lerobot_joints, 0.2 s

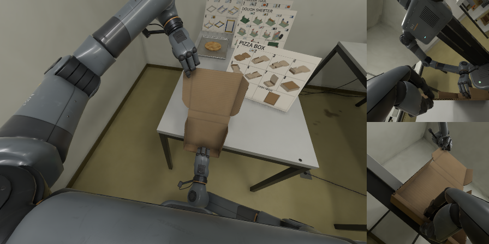R joints 8 21 -76 67 -91 -82 130, 432 -37 681, 87 -9 -49, 49 1 87, 4, tips 17 34 123, 24 54 125, 6 55 125, -13 53 120. L joints 73 38 -40 70 123 -107 -98, 567 57 1049, 0 -34 -94, 86 48 -18, 0, tips 15 -42 122, 24 -53 124, 6 -44 72, -13 -40 64. Torso joints 621. Base. Camera 121 11 1366, 57 9 -82, 15 -99 0
{"right_j1.pos": 7.9, "right_j2.pos": 21.0, "right_j3.pos": -76.5, "right_j4.pos": 66.7, "right_j5.pos": -91.0, "right_j6.pos": -82.0, "right_j7.pos": 130.4, "right_grip.pos": 5, "right_thumb_x.pos": 17.0, "right_thumb_y.pos": 33.5, "right_thumb_z.pos": 123.3, "right_index_x.pos": 24.1, "right_index_y.pos": 54.4, "right_index_z.pos": 124.7, "right_middle_x.pos": 5.6, "right_middle_y.pos": 54.6, "right_middle_z.pos": 124.5, "right_ring_x.pos": -13.1, "right_ring_y.pos": 53.1, "right_ring_z.pos": 120.1, "left_j1.pos": 72.6, "left_j2.pos": 38.1, "left_j3.pos": -39.8, "left_j4.pos": 69.7, "left_j5.pos": 123.5, "left_j6.pos": -107.2, "left_j7.pos": -97.8, "left_grip.pos": 0, "left_thumb_x.pos": 15.2, "left_thumb_y.pos": -41.9, "left_thumb_z.pos": 122.5, "left_index_x.pos": 24.1, "left_index_y.pos": -53.3, "left_index_z.pos": 124.2, "left_middle_x.pos": 5.6, "left_middle_y.pos": -43.8, "left_middle_z.pos": 72.0, "left_ring_x.pos": -13.2, "left_ring_y.pos": -40.3, "left_ring_z.pos": 64.1, "t1.pos": 621.3, "forward.pos": 0.0, "left.pos": 0.0, "turn_left.pos": 0.0}

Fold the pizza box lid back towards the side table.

{"right_j1.pos": 8.2, "right_j2.pos": 21.1, "right_j3.pos": -76.2, "right_j4.pos": 66.9, "right_j5.pos": -90.5, "right_j6.pos": -81.4, "right_j7.pos": 130.1, "right_grip.pos": 0, "right_thumb_x.pos": 21.9, "right_thumb_y.pos": 64.3, "right_thumb_z.pos": 110.2, "right_index_x.pos": 23.1, "right_index_y.pos": 40.6, "right_index_z.pos": 119.0, "right_middle_x.pos": 5.6, "right_middle_y.pos": 52.1, "right_middle_z.pos": 123.9, "right_ring_x.pos": -13.1, "right_ring_y.pos": 51.8, "right_ring_z.pos": 119.3, "left_j1.pos": 72.0, "left_j2.pos": 40.2, "left_j3.pos": -40.2, "left_j4.pos": 72.7, "left_j5.pos": 123.4, "left_j6.pos": -103.6, "left_j7.pos": -94.0, "left_grip.pos": 0, "left_thumb_x.pos": 20.4, "left_thumb_y.pos": -66.4, "left_thumb_z.pos": 110.6, "left_index_x.pos": 22.2, "left_index_y.pos": -27.9, "left_index_z.pos": 109.9, "left_middle_x.pos": 5.6, "left_middle_y.pos": -43.9, "left_middle_z.pos": 69.0, "left_ring_x.pos": -13.2, "left_ring_y.pos": -40.3, "left_ring_z.pos": 61.8, "t1.pos": 619.9, "forward.pos": 0.0, "left.pos": 0.0, "turn_left.pos": 0.0}
